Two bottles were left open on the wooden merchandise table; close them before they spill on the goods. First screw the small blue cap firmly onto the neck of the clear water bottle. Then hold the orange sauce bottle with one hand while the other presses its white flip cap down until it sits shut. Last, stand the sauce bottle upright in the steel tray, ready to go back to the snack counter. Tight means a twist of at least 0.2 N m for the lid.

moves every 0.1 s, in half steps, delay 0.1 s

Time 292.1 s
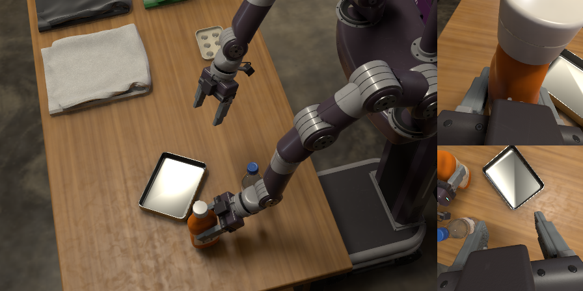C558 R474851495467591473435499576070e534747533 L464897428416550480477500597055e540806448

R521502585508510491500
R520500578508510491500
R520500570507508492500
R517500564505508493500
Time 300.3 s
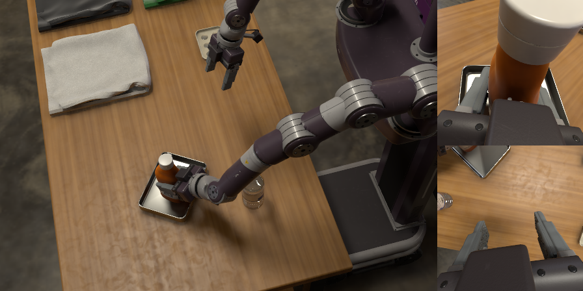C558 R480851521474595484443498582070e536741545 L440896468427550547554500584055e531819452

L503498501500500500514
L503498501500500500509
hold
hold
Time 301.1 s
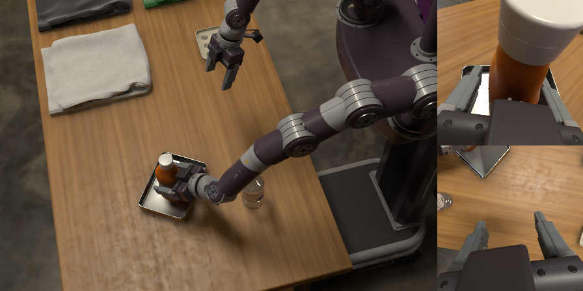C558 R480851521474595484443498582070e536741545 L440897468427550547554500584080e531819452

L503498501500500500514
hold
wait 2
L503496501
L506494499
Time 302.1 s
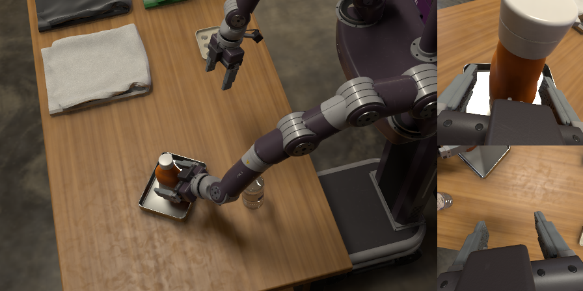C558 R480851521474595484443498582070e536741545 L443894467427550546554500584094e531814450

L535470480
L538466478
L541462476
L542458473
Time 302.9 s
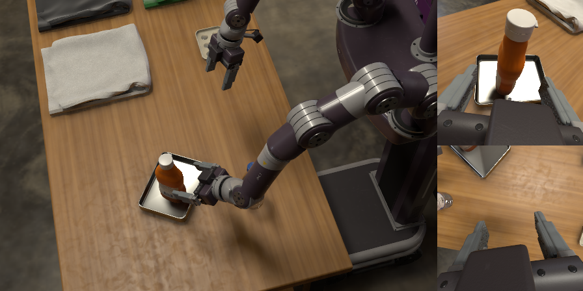C558 R480851521474595484443498582070e536741545 L459879456427550546553500585094e538791442

L537454469499496498500
L536454470499496498500
L532456472499494498500
L531458473499494498500
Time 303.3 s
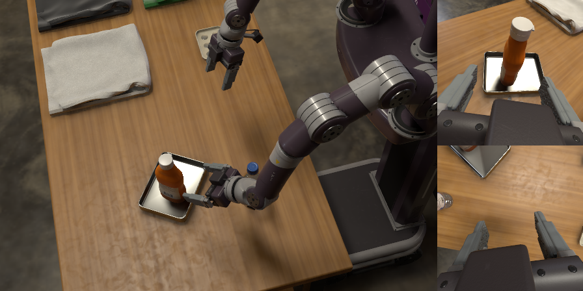C558 R480851521474595484443498582070e536741545 L467870449426551543550500587094e543780439

L527460475499494498500
L524462477499494498500
L520466479499494498500
L516472484
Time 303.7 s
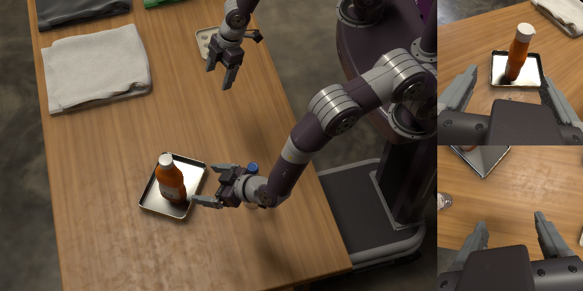C558 R480851521474595484443498582070e536741545 L472862443424553538546501589094e548771438

L512478488500498500500
L507484492500498500500
L507490496
hold
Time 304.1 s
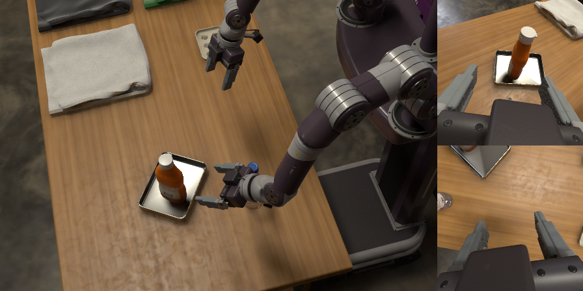C558 R480851521474595484443498582070e536741545 L474858441424553537544501590094e550768437

hold
hold
hold
hold
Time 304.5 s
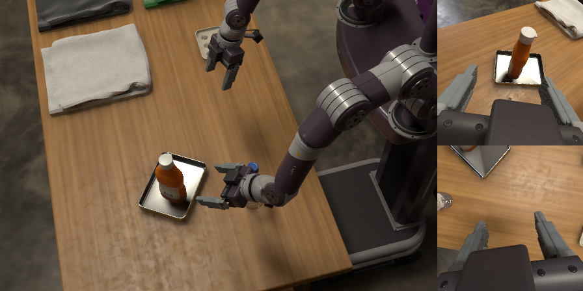C558 R480851521474595484443498582070e536741545 L474858441424553537544501590094e550768437

L501498502
hold
L501498502
hold
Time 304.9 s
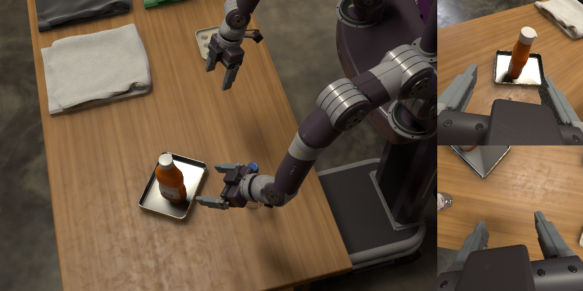C558 R480851521474595484443498582070e536741545 L474858441424553537544501590094e550768437

hold
hold
hold
hold
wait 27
done
